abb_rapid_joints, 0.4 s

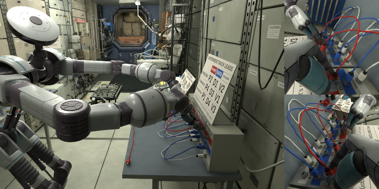R joints 109 35 -83 72 97 -39 -73, 985 -115 167, 63 -2 -77, 3 100 0, 8, tips 22 38 153, 24 75 157, 9 56 79. L joints 109 37 -84 72 102 -38 -81, 982 125 167, 66 -2 -75, 3 100 0, 7, tips 24 -39 154, 24 -77 155, 9 -56 79. Torso joints 424. Base. Camera 746 -1047 653, -5 95 -32, 100 5 -1
T_ROB_R: MoveAbsJ [109.1,35.4,-83.1,72.1,97.3,-38.8,-72.9], vmax, fine, tool0;
T_ROB_R: g_MoveTo 7.8;
T_ROB_R: Set_thumb [22.0,37.6,153.3];
T_ROB_R: Set_index [24.0,75.3,156.8];
T_ROB_R: Set_middle [8.9,56.2,78.8];
T_ROB_L: MoveAbsJ [109.2,36.8,-83.6,72.3,102.4,-38.3,-80.6], vmax, fine, tool0;
T_ROB_L: g_MoveTo 6.9;
T_ROB_L: Set_thumb [23.8,-39.3,153.5];
T_ROB_L: Set_index [23.6,-77.3,154.7];
T_ROB_L: Set_middle [9.0,-55.9,78.8];
Set_torso [424.0];
Set_base [0.0,0.0,0.0];

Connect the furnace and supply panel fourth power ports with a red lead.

T_ROB_R: MoveAbsJ [112.6,40.0,-86.0,81.5,92.6,-37.9,-62.8], vmax, fine, tool0;
T_ROB_R: g_MoveTo 22.8;
T_ROB_R: Set_thumb [21.8,27.4,152.8];
T_ROB_R: Set_index [22.2,87.1,153.9];
T_ROB_R: Set_middle [8.9,54.3,88.5];
T_ROB_L: MoveAbsJ [113.0,41.8,-87.2,82.0,98.3,-36.6,-70.9], vmax, fine, tool0;
T_ROB_L: g_MoveTo 20.9;
T_ROB_L: Set_thumb [21.7,-29.3,153.2];
T_ROB_L: Set_index [22.6,-85.6,154.7];
T_ROB_L: Set_middle [9.0,-53.4,87.0];
Set_base [0.1,0.1,0.0];
